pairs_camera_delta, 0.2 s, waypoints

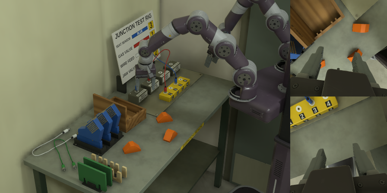R 365 -189 2561, -22 71 67, 69 -37 62, 60. L 0 -48 2253, -1 77 64, 100 -6 8, 64. Base. Camera 1381, 0 -85 -52

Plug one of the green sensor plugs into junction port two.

R: position x=+2 y=-1 z=+1 rotation rx=-0.1 ry=+0.0 rz=+0.1 | L: position x=+2 y=-2 z=+1 rotation rx=+0.0 ry=+0.0 rz=+0.1 | base forward=+3 left=+17 turn_left=-0.9
